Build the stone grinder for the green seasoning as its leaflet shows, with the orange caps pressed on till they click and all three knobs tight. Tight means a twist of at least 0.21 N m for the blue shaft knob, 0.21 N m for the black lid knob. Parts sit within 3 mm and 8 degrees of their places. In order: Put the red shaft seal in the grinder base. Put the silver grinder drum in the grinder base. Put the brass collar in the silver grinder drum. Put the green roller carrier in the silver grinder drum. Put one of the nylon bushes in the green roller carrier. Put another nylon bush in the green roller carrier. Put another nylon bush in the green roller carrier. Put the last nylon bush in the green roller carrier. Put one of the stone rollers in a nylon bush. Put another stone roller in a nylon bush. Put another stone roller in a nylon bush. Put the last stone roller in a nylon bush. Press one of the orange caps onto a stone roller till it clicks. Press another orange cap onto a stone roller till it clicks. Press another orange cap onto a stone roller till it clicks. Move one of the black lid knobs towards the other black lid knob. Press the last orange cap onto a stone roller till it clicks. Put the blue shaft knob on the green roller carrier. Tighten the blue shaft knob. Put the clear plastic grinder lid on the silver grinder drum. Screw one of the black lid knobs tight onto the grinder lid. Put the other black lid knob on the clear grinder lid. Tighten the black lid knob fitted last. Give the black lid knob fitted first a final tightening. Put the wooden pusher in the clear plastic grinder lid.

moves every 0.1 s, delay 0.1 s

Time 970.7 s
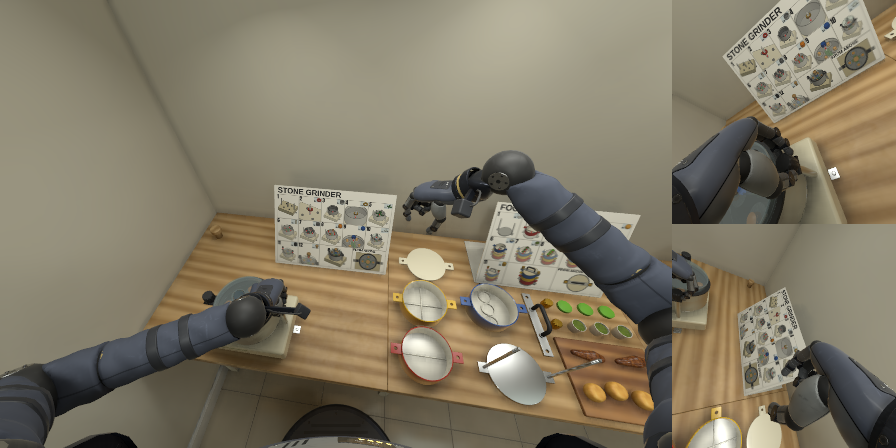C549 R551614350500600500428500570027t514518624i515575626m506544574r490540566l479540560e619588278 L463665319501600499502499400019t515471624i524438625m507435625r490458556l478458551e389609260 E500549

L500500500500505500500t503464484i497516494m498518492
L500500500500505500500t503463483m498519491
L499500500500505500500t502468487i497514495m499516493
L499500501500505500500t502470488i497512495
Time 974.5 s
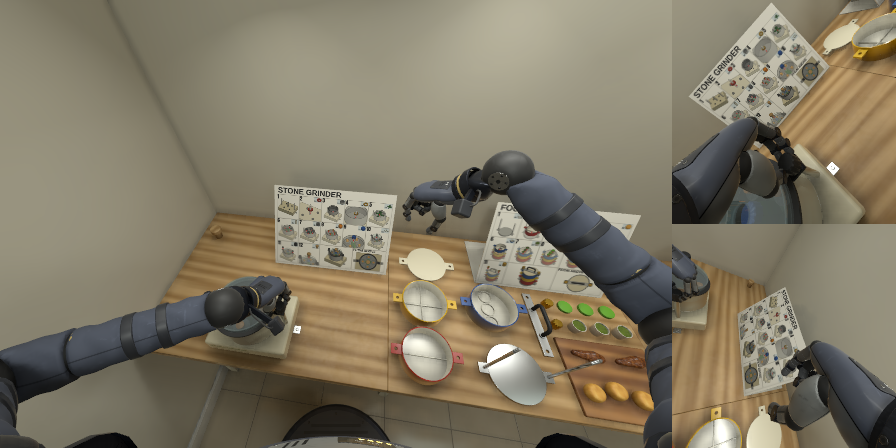C549 R551614350500600500428500570027t514518624i515575626m506544574r490540566l478539560e620588278 L462665320500600500459500409009t505463621i525438625m506440624r490456556l478458551e382599262 E500549

Lt507517503i501488501m501486501r500502506
Lt509518503i500488501m500486502l500501504
Lt508515501i498492500m500493501r500500502
Lt504505500i498498500r500500502l500500502
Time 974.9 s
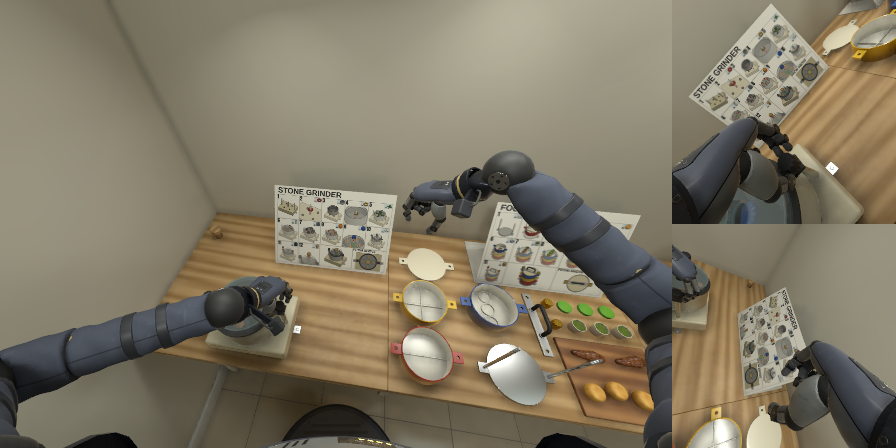C549 R551614350500600500428500570027t514518624i515575626m506544574r490540566l478540560e620588278 L462665320500600499459500409035t512478624i526428625m506427625r490459562l479460557e382599262 E500549

Lt501500500r500501504l500501503
Lt499497500
hold
hold
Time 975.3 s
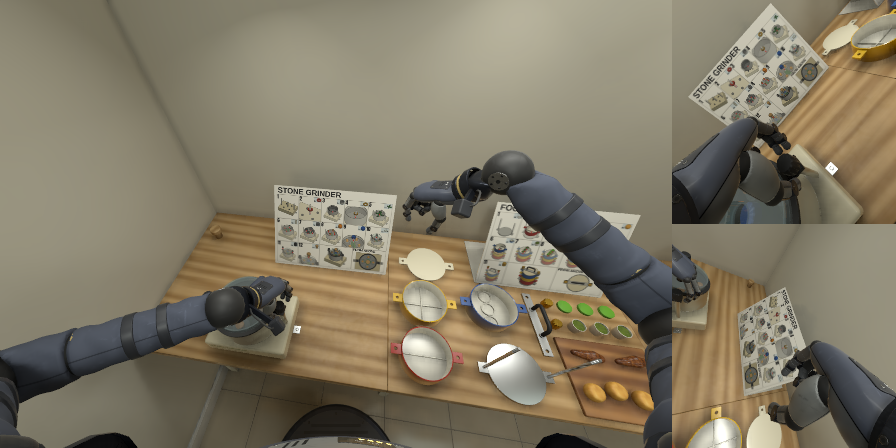C549 R551614350500600500428500570027t514518624i515575626m506544574r490540566l478540560e620588278 L462665320500600499459499409041t516482624i524425625m506425625r490460566l479461559e382599262 E500549

hold
L500500500500498500500
L500500500500492500500
L500500499500487500500
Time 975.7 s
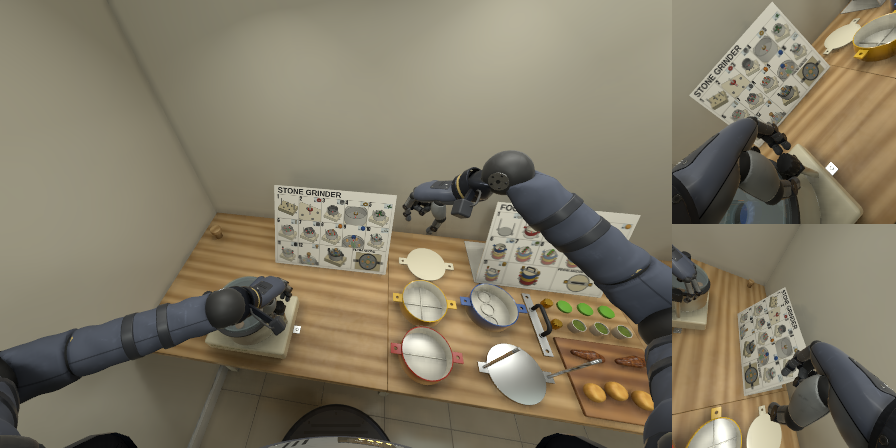C549 R551614350500600500428500570027t514518624i515575626m506544574r490540566l478540560e620588278 L462665320500600499461499408040t515481624i524426625m506425625r490460566l478461560e382599262 E500549

L501500499500485500500
L501500500500485500500
L501500500500485500500e509510500
L501500499500485500500
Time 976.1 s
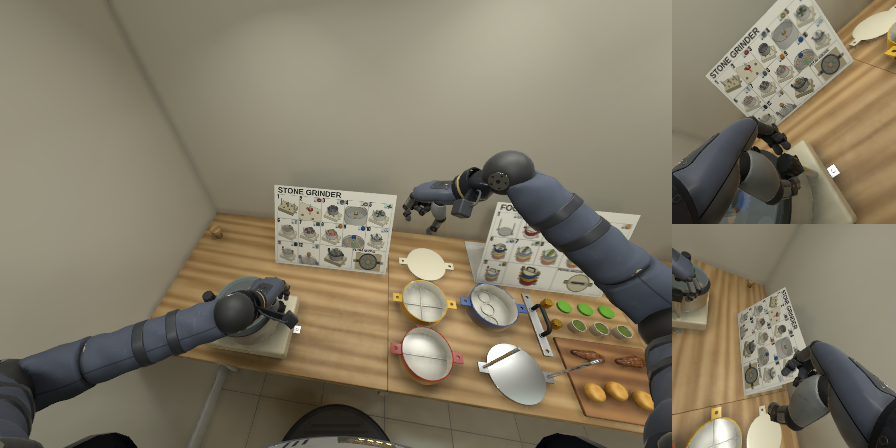C549 R551614350500600500428500570027t514518624i515575626m506544574r490540566l478540560e620588278 L462665320501600499483499402040t515481624i524426625m506425625r490460566l478461560e385604261 E500549

L501500500500485500500
L500500500500488500500
L500500499500494500500
hold
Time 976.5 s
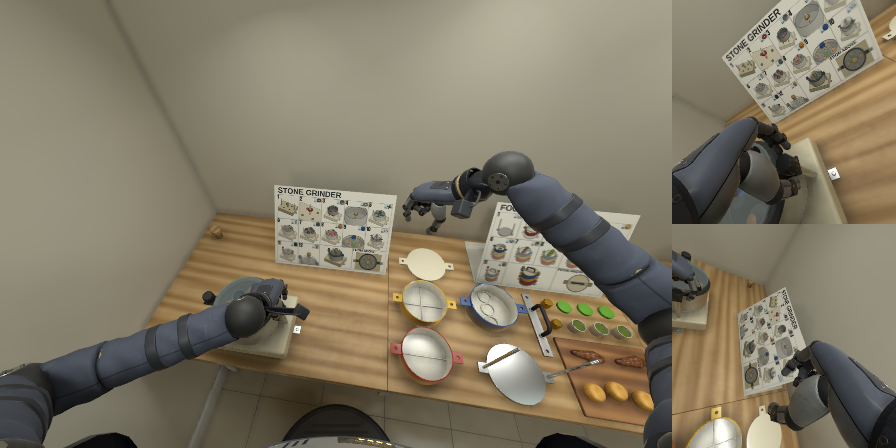C549 R551615350500600500428500570027t514518624i515575626m506544574r490540566l478540560e619588278 L463665319501600499502499400040t515481624i524426625m506425625r490460566l478461560e389609260 E500549

hold
L500500500500500501500t500498500i500503500m500503500
Lt500495500i500505500m500505500
Li500505500m500505500
Lt500495500i500505500m500505500
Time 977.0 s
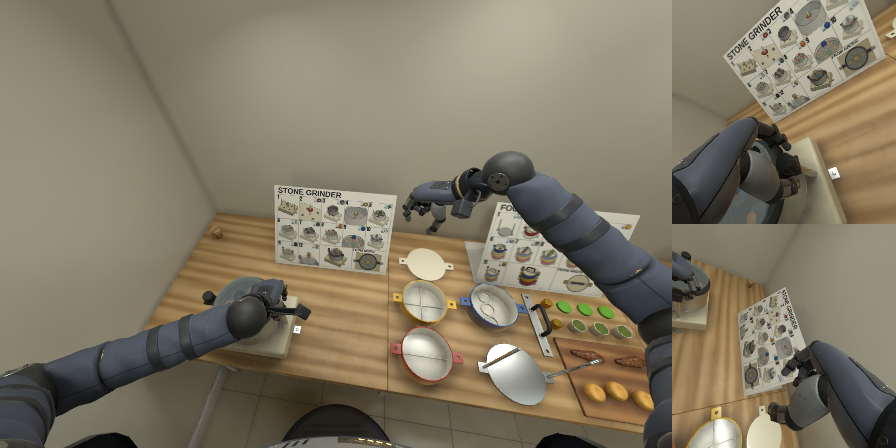C549 R551615350500600500428500570027t514518624i515575626m506544574r490540566l478540560e620588278 L463665319500600499503499400036t515479624i524428625m506428625r490460566l478461560e390609261 E500549

Lt500496500i500505500m500505500
Lt500496500i500505500m500505500
Lt500496500i500505500m500505500
L500500500t500495500i500505500m500500499
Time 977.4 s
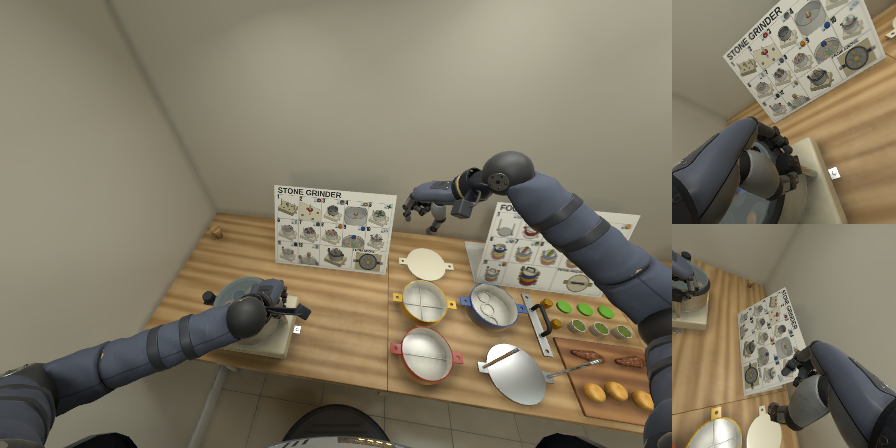C549 R551615350500600500428500570027t514518624i515575626m506544574r490540566l478540560e620588278 L463665319500600499503499400024t515473625i524435625m506433626r490460566l478461560e390609261 E500549

Lt500497499i500502499m500502499
Lt501483495i499508498m500509497r500499498l500499498
Lt502473490i498512495m499514494r500500497l501500497
Lt502475491m499513495r500500497l501499497
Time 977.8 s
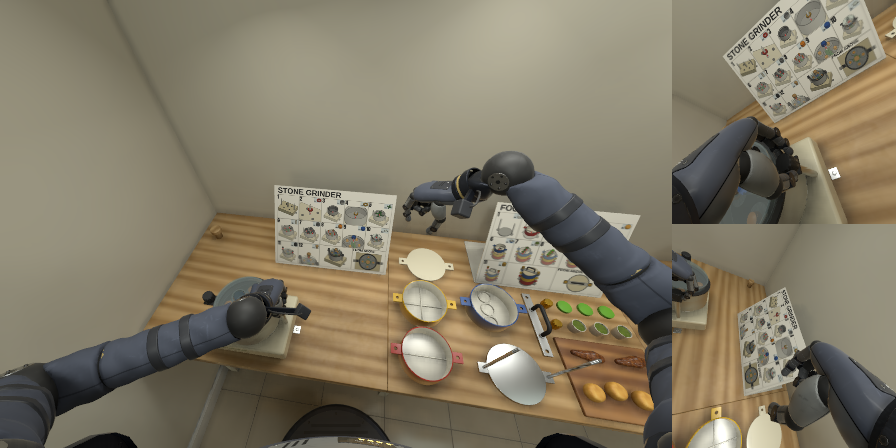C549 R551615350500600500428500570027t514518624i515575626m506544574r490540566l478540560e620588278 L463665319500600499503499400020t516471624i524437625m506435625r490460565l478461558e390609261 E500549

Lt502475491i498513496m499514495r500500497l501499497
Lm500513495r500500497
Lr500500497l500500498
Lr500500497l500500498
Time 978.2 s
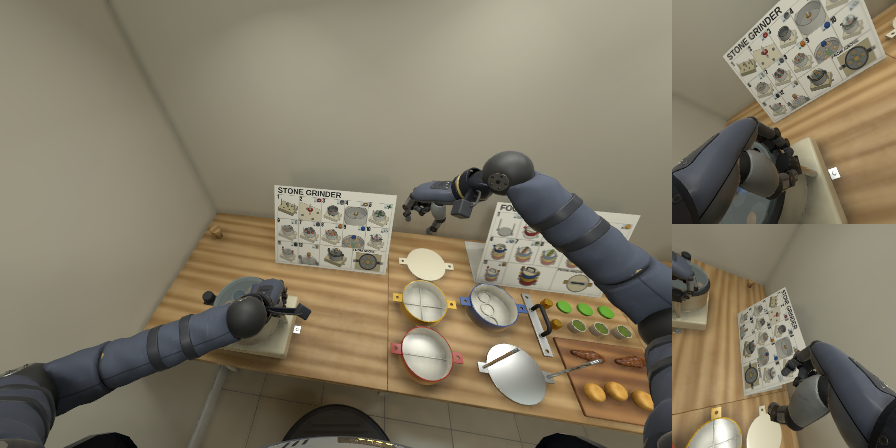C549 R551615350500600500428500570027t514518624i515575626m506544574r490540566l478540560e620588278 L463665319500600499503499400019t516471624i524438625m506436625r490460561l479460555e390609261 E500549

hold
Lr500499497l500499498
hold
hold
L500500500500502500500r500499499l500499499
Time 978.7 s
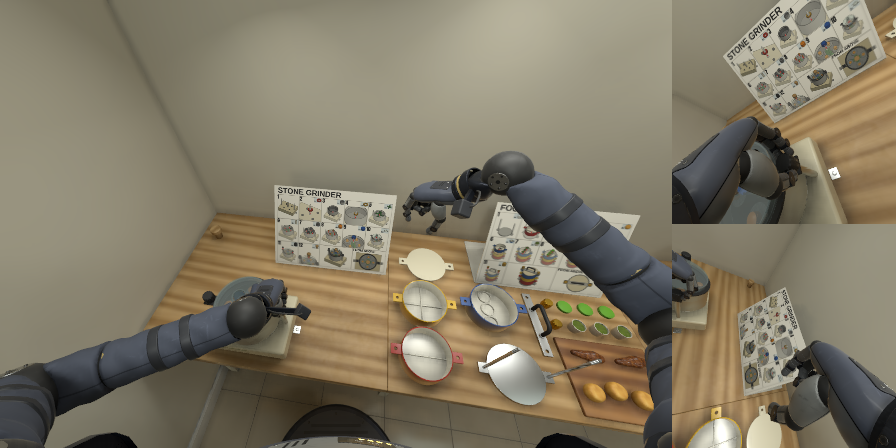C549 R551615350500600500428500570027t514518624i515575626m506544574r490540566l479540560e620588278 L463665319500600499503499400019t516471624i524438625m506436625r490459558l479459552e390609261 E500549

L500500500500504500500
L500500500500505500500
L500500500500505500500t502471489i497514495m500514494r500499499
L500500500500505500500t502468486i497516493m500516493
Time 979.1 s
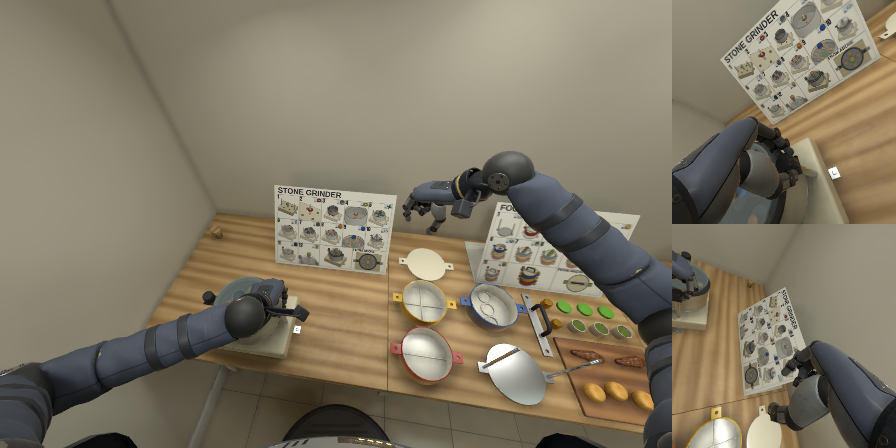C549 R551615350500600500428500570027t514518624i515575626m506544574r490540566l479540560e620588278 L463665319500600499498499400019t516471624i524438625m506436625r490458557l479458551e389608261 E500549

L500500500500505500500t502465484i497518493m499517492
L500500500500504500500r499499499
L500500500500504499500m499518492
L500500501500505499500t501469487i496515494m501516493
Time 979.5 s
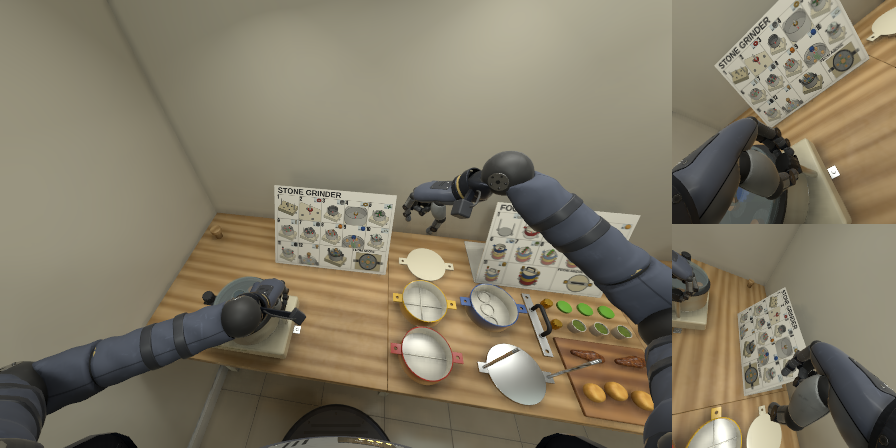C549 R551615350500600500428500570027t514518624i515575626m506544574r490540566l478539560e620588278 L463665319500600499491499400017t517470624i525439625m505436625r490457556l479458551e387606261 E500549

L500500501500505500500t500476491i497511496m501513495l500500499
Li497511496
Lt499472489i497513495m500514494
Lt500469487i497515494m500516493
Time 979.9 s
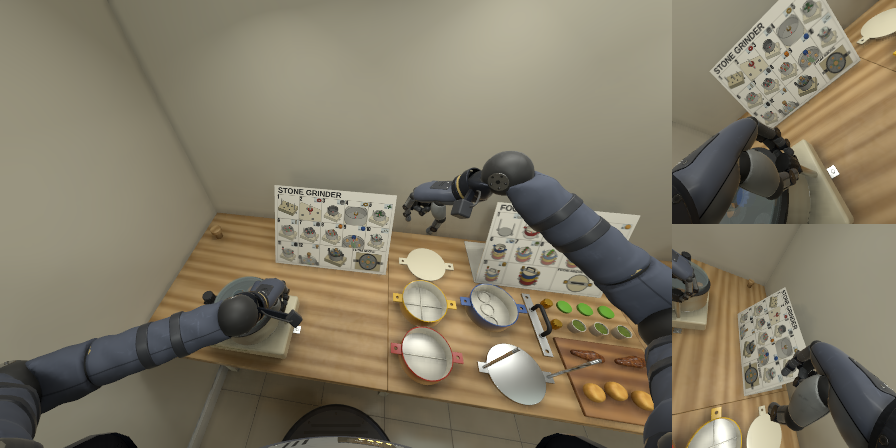C549 R551615350500600500428500570027t514518624i515575626m506544574r490540566l478540560e620588278 L463665319500600499485499401018t518470624i524439625m506436625r490457556l478458550e386606261 E500549

Lt500465484i497516493m499517492
hold
L500500500500502500500
L499500501500504500500i497516494
L499499501500505500500
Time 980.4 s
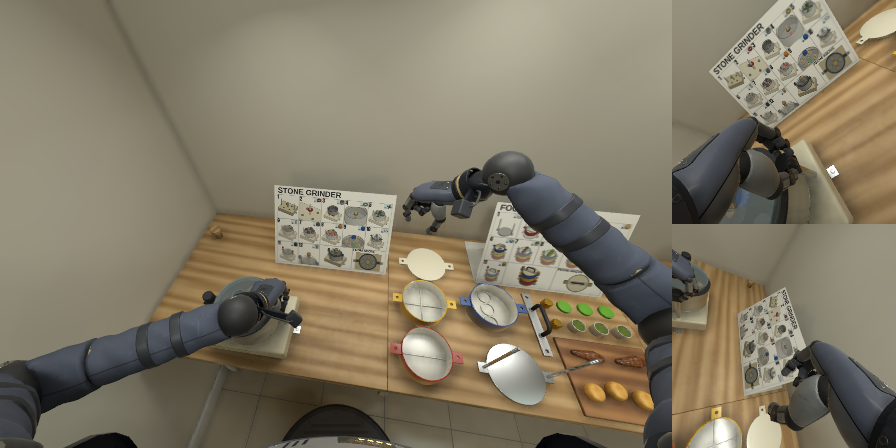C549 R551615350500600500428500570027t514518624i515575626m506544574r490540566l478539560e620588278 L463665319500600499484499401017t517470624i524439625m504436625r490457556l478458550e386605261 E500549

L499499501500505500500
L499500501500505500500
L500500501500505500500t499466485
hold
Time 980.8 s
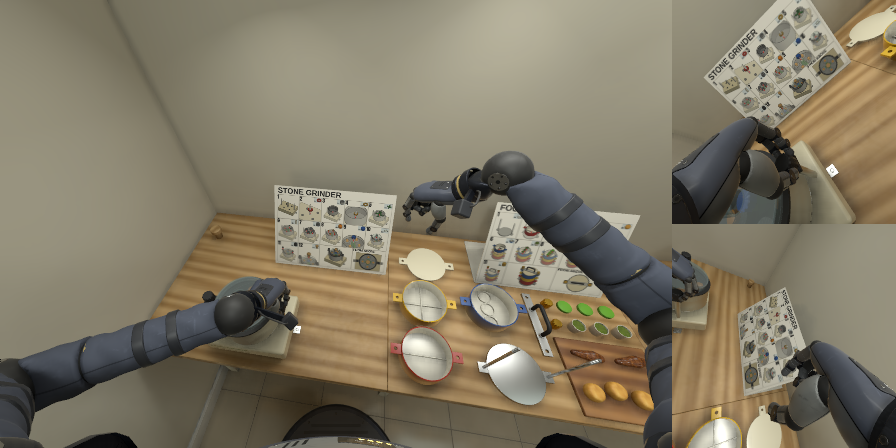C549 R551615350500600500428500570027t514518624i515575626m506544574r490540566l478539560e620588278 L463665319500600499477499403017t518470624i525439625m504437625r490457556l478458550e385604261 E500549

hold
L500499501500502500500t497466485
L499499501500504500500
L499500501500505500500
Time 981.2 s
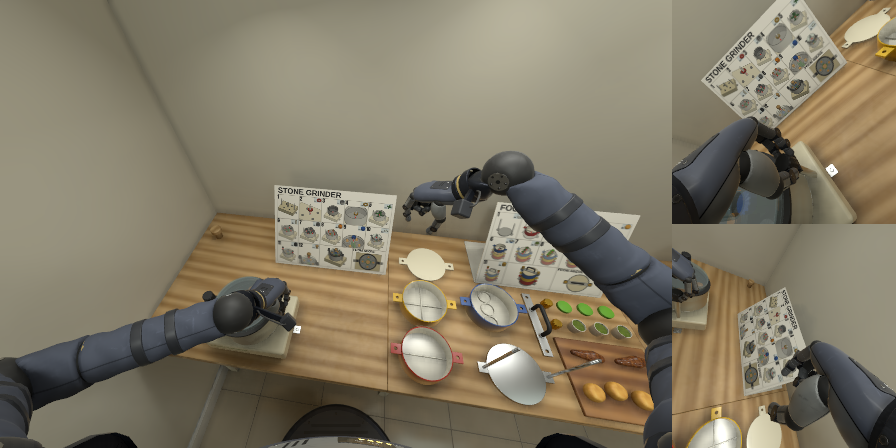C549 R551615350500600500428500570027t514518624i515575626m506544574r490540566l478539560e620588278 L463665319500600499474499404016t518470624i525439625m504437625r490457556l478458550e384603261 E500549

L499500501500505500500
L499499501500505500500t495466485l500500501
L499499501500505500500
L500500501500504500500
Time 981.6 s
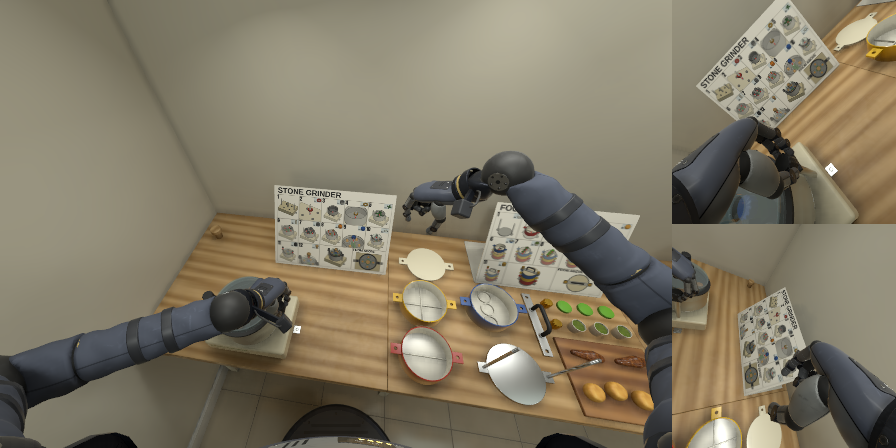C549 R551615350500600500428500570027t514518624i515575626m506544574r490540566l478539560e620588278 L463665319500600499468499405016t519469624i525439625m504437625r489457556l478458550e383601262 E500549

hold
hold
L499499501500503500500t493467484
L499499501500504500500
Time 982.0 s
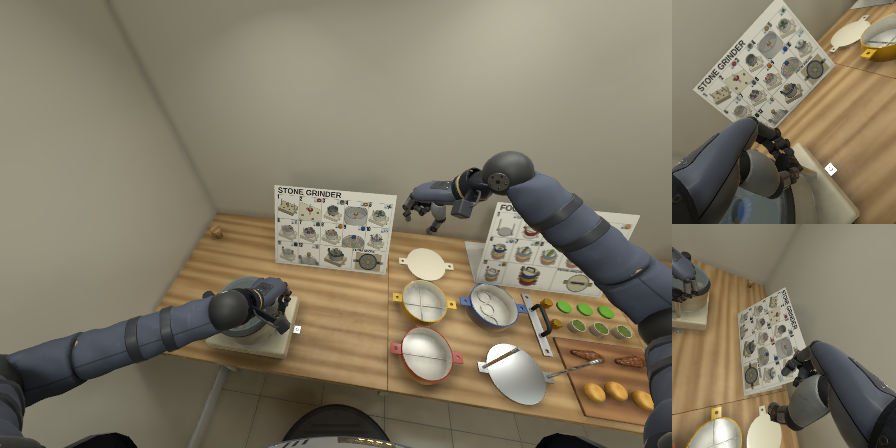C549 R551615350500600500428500570027t514518624i515575626m506544574r490540566l478539560e620588278 L463665319500600499465499406016t519469624i525439625m504437625r489457556l478458551e383601262 E500549

L500500501500505500500
L500499501500506500500
L499499501500506500500t492467485m502516493
L500499501500505500500
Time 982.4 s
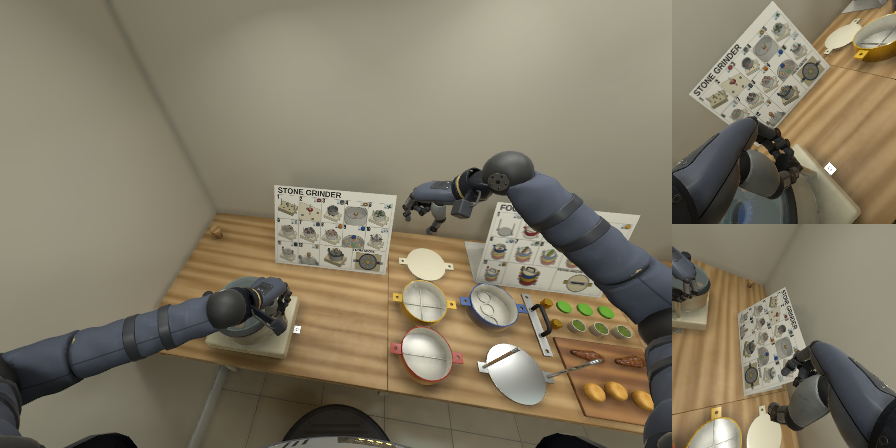C549 R551615350500600500428500570027t514518624i515575626m506544574r490540566l478539560e620588278 L463665319500600499460499408015t519469624i525439625m504437625r490457556l477458551e382600262 E500549

Lt501468485
L500500501500502500500t502466485i496518494m499519492
hold
L499501500t499468485i496517493
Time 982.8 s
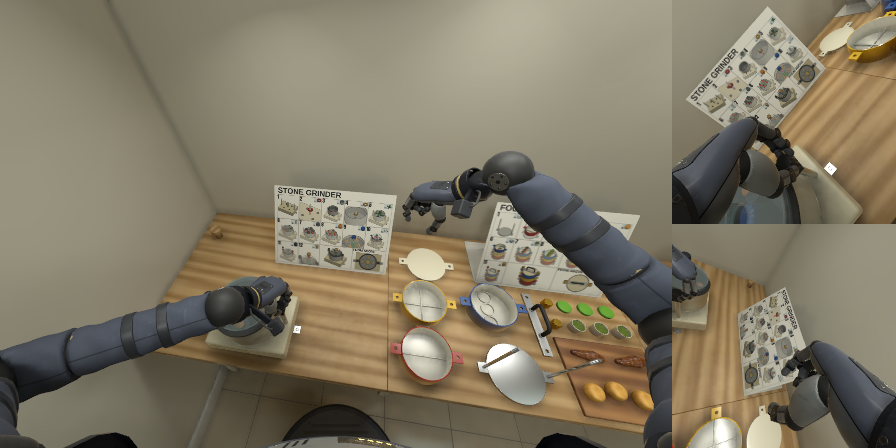C549 R551615350500600500428500570027t514518624i515575626m506544574r490540566l478539560e619588278 L463665320500600499456499410013t521466623i524440625m507437625r490457556l477458551e382599263 E500549

L499500500i497517493m500519491
Lt493487494i498517493m500518491
Lt496494498
Lt498494498m498515493
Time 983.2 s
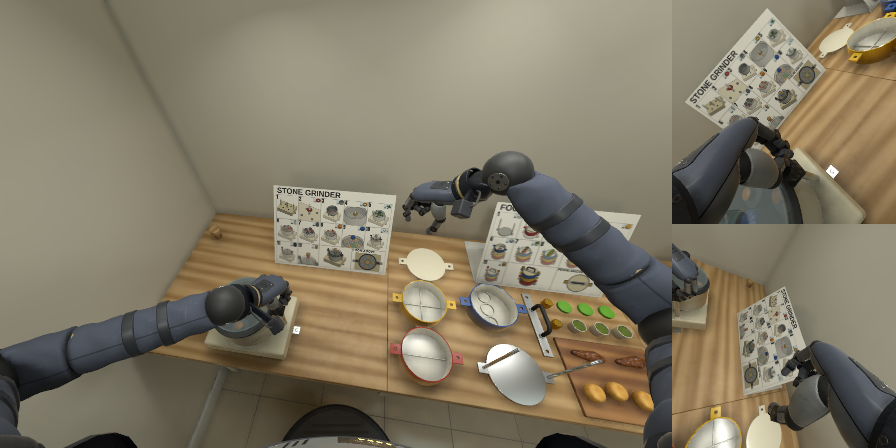C549 R551615350500600500428500570027t514518624i515575626m506544574r490540566l478539560e619588277 L463665320500600499455500410000t521442614i525442625m506444624r490457556l477458551e381599262 E500549

Lt498493497i495520492
Li495514494m501516492
Lt502495498
Lm504514493
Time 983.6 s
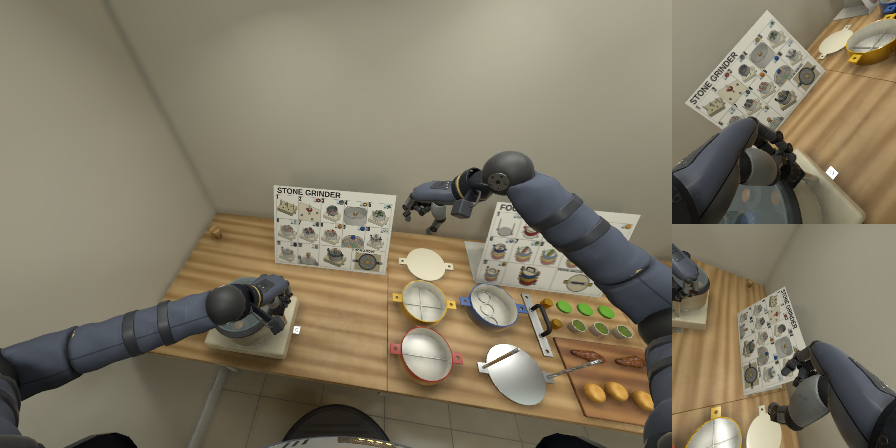C549 R551615350500600500428500570027t514518624i515575626m506544574r490540566l478539560e619588277 L463665320501600500455500411000t517438613i525450623m501446624r490457556l477458551e381599262 E500549

Lt502497498i496511495m504512493
Lt501510505i498502499m504504497r500501503l501501502
Lt500530510i500487501m504489500r500501506l502502506
L496502494t500542511i501483501m503481501r500502509l501501506
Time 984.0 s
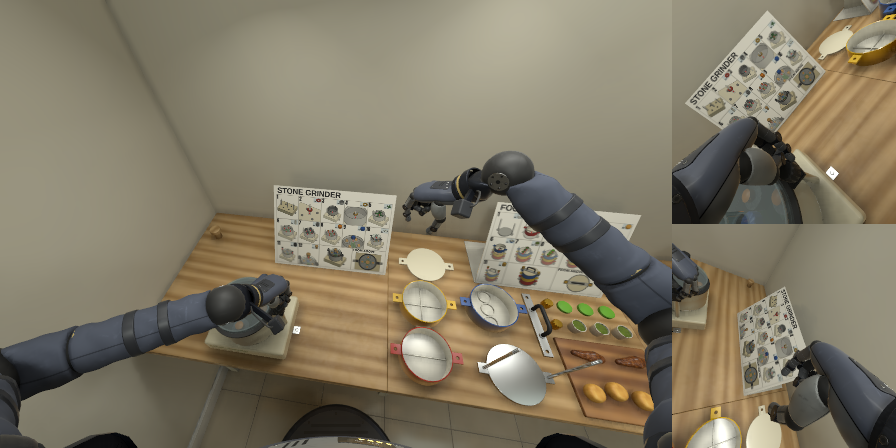C549 R551615350500600500428500570027t514518624i515575626m506544574r490540566l478539560e619588277 L463664320501600500455500411000t515438613i523448624m503445624r490457556l477458552e381599262 E500549

Lt500546511i501484501m502482501r500502507l502502506
Lt501548511i501486501l501501503
Lt500552509i500493500
Lt500556507i499496500m500499500
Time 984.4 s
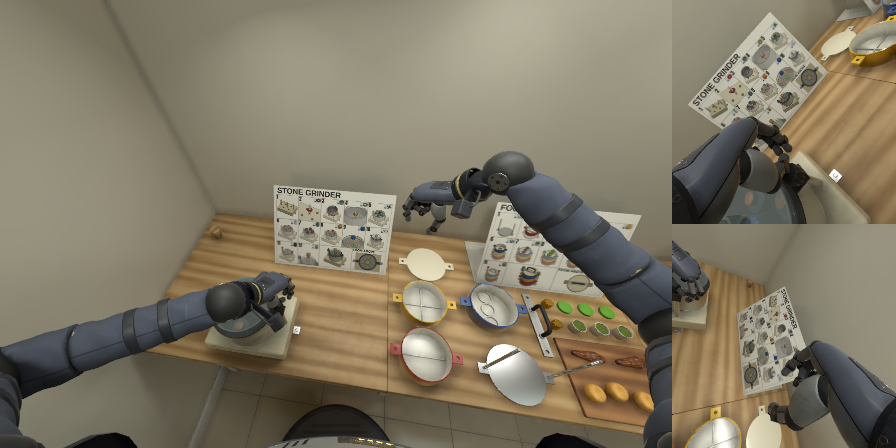C549 R551615350500600500428500570027t514518624i515575626m506544574r490540566l478540560e619588276 L463663321501600501455501410006t517449615i525430625m506426625r490460565l479461559e381598262 E500549

Lt500558506m500501500
Lt499556506
Lt499555505
L493509480t501555504
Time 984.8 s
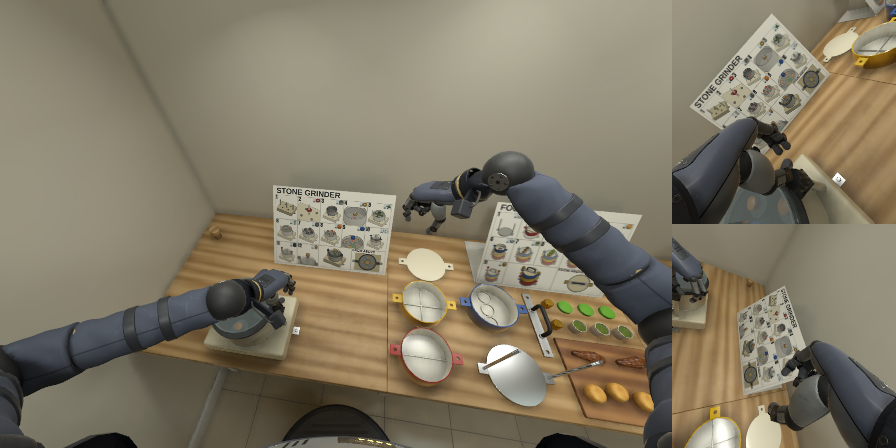C549 R550615349500600499428500570027t514518624i515575626m506544574r490540566l478540560e618588276 L463662323501600501456502410016t518457618i524426625m506426625r490460566l479461559e381598262 E500549

Lt500556503
L492510480t502558503
L492510480497498501500t501558502
L492511480497492501500t498558502
L493512479497487501500
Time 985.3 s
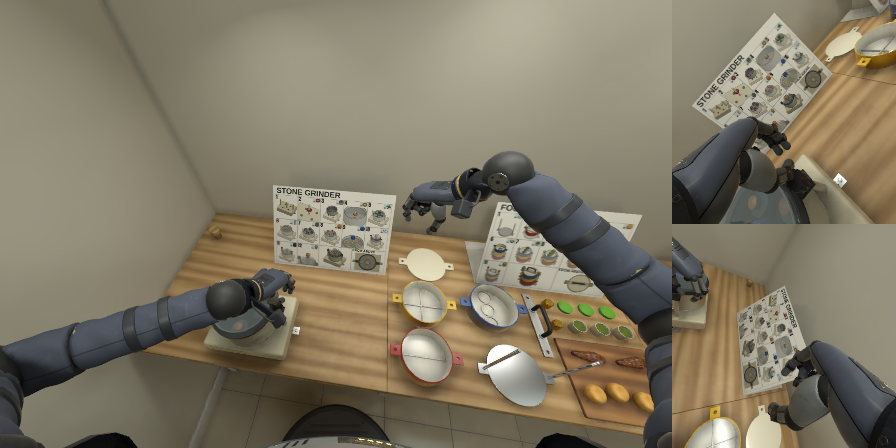C549 R550615349500600499428500570027t514518624i515575626m506544574r490540566l478540560e618588276 L463662323501600502458502409016t519457620i524426625m506426625r490460566l479461559e381599262 E500549

L493512479497485501500t496557501
L493512479496484501500
L494512480496484501500t496556501
L494512479497484501500t495555502
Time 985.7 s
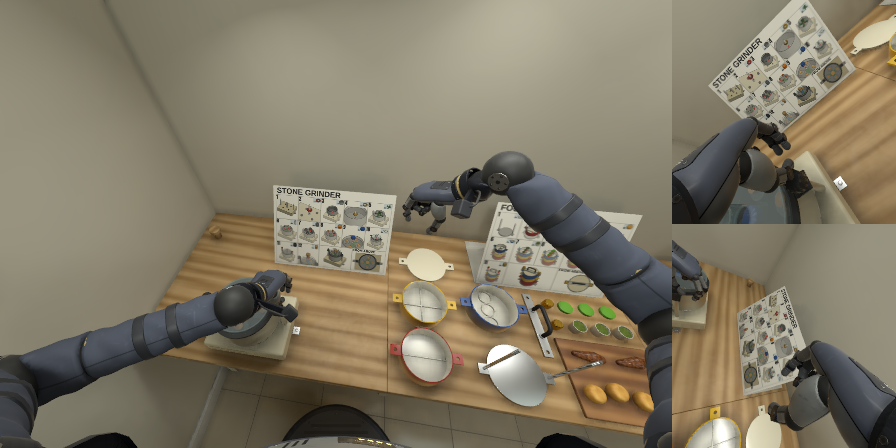C549 R551615349500600499428500570027t514518624i515575626m506544574r490540566l478540560e619588276 L463662323501600502480502402015t519456619i524426625m506426625r490460566l479461559e385604260 E500549

L495512479497484501500t495554502
L496511479496486501500t492554503
L497511479496492501500t493553503
Lt494553503
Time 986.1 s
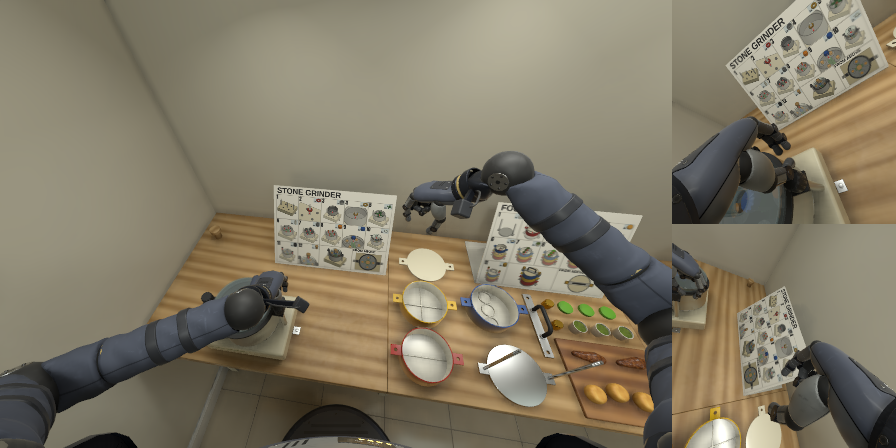C549 R551615349500600499428500570027t514518624i515575626m506544574r490540566l478540560e619588276 L463662323501600502501502400015t521456619i524426625m506426625r490460566l479461559e389609259 E500549

Lt493553503
Lt491553503
L499510480t490552503
L499508484t493552504
L498506488t492552504
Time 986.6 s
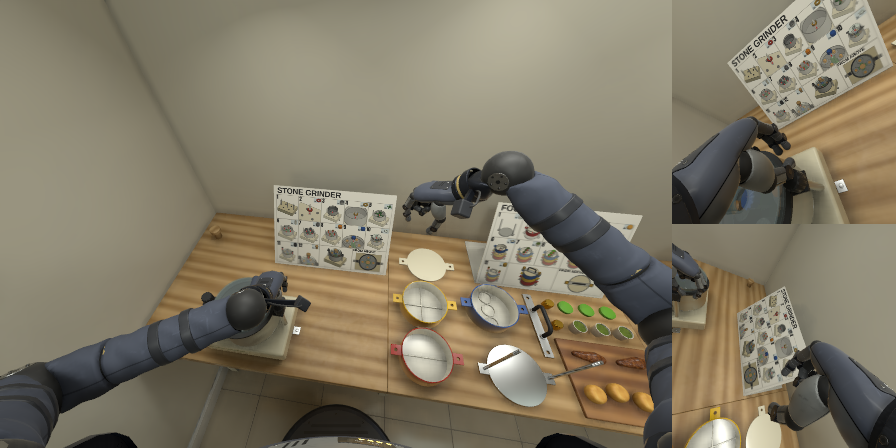C549 R551615349500600500428500570027t514518624i515575626m506544574r490540566l478540560e619588276 L463662323501600502502502400016t521457619i524426625m506426625r490460566l479461559e390610260 E500549

L498504491t494551503e498497502
L498502492
L498500492
L499497492t492543501
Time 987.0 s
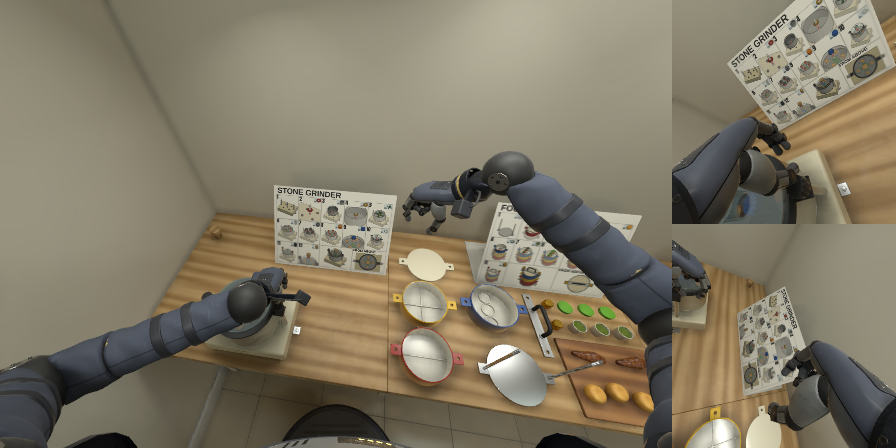C549 R551615349500600500428500570027t514518624i515575626m506544574r490540566l478540560e619588276 L462662325501600501503501400024t523465622i524426625m506426625r490460566l479461559e391609262 E500549

L499494492t492540500
L499492491t493537500
L498495491t492529499
L499493499t500491501
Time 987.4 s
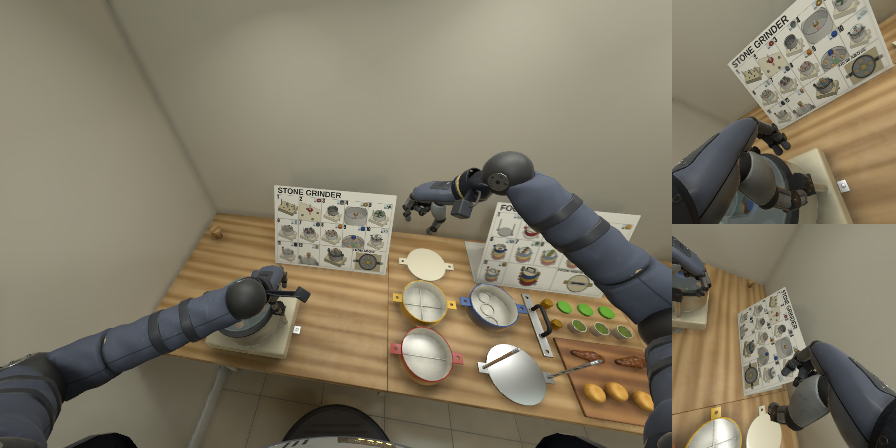C549 R551615350500600500428500570027t514518624i515575626m506544574r490540566l478540560e619588278 L462660326500600499502499400061t517502623i524426625m506426625r490460566l479461559e390608265 E500549

Lt502480502
L501500503t502481501
Lt498489500
R501499498 L501499498
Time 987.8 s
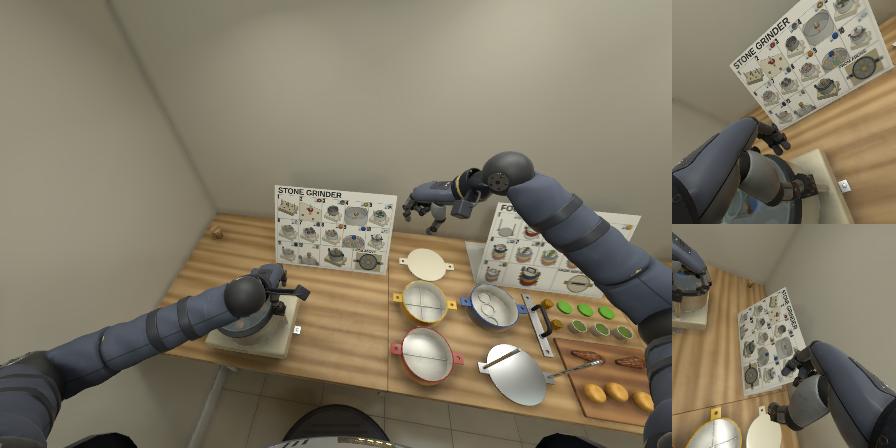C549 R551615350500600500428500570027t514518624i515575626m506544574r490540566l478540560e619588277 L462658326500600499502499400042t517483625i524426625m506426625r490460566l479461559e390608264 E500549

Lt498499500i500501500m500501500
R499500499 L499500498t499499500i500499500m500499500
L500501498
L500501496i500499500
